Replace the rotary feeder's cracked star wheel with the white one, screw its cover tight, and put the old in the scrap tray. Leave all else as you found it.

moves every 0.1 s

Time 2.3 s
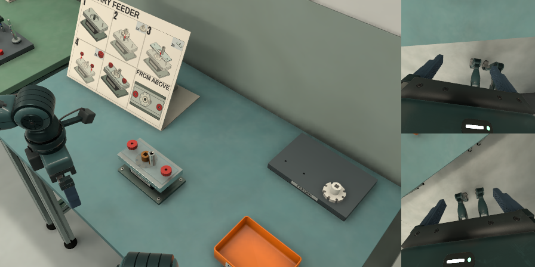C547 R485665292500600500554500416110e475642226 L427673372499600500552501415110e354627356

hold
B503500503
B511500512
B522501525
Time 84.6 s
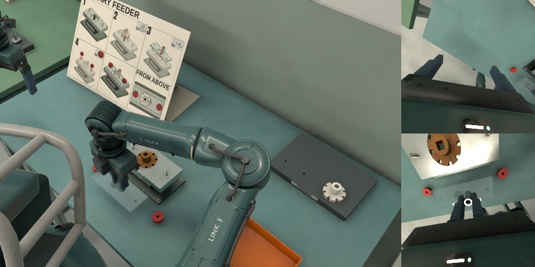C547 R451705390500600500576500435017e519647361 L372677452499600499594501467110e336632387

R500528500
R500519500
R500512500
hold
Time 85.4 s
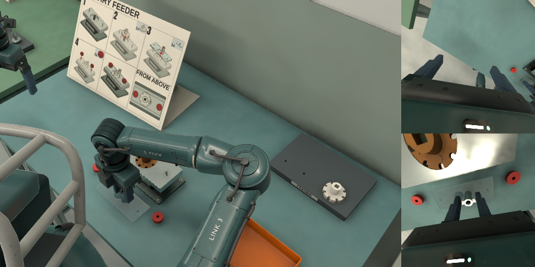C547 R451715390500600500576500435034e519652363 L372677452499600499594501467110e336632387

hold
hold
R500493500
R500484500500500500508e499490496
R500472500e499484494
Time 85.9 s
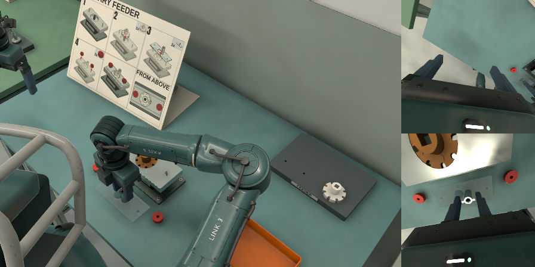C547 R451711390500600500576500435038e519650362 L372677452499600499594501467110e336632387

R501462501e498482493
R504455507e498482492
R508456515
R516471528
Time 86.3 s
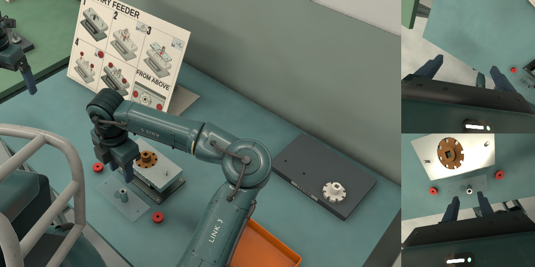C547 R453693393500600500576500435042e518643359 L372677452499600499594501467110e336632387

R523488540
R526501542
R522508536
R513511521
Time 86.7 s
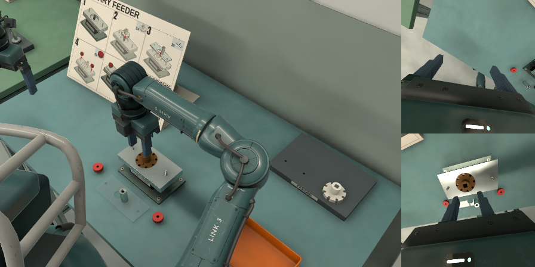C547 R463691410500600499576500435042e518646361 L372677452499600499594501467110e336632387

R504511508
R501508502
R500505500
R500503500
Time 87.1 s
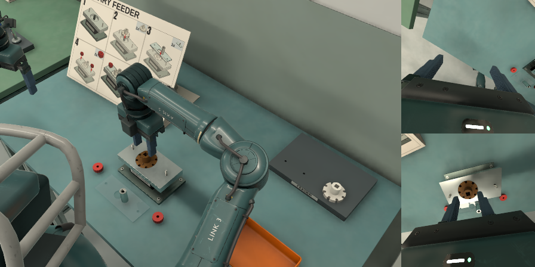C547 R464695412500600499576500435042e518648362 L372677452499600499594501467110e336632387

hold
hold
hold
R500505500500500500503
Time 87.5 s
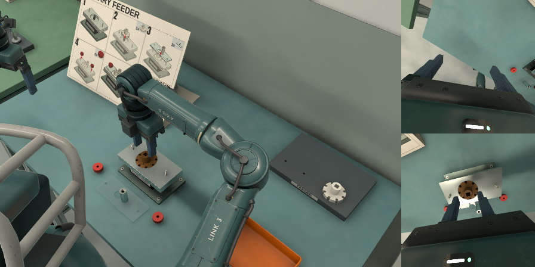C547 R464695412500600500576500435042e518648362 L372677452499600499594501467110e336632387

R500510500
R500515500
R500518499500500500495e503504500
R500516500
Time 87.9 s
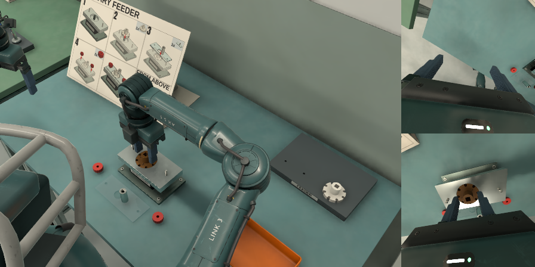C547 R464702412500600500576500435040e519650362 L372677452499600499594501467110e336632387

R499511500
R499506500
R500502500
hold
R500500500500500500473
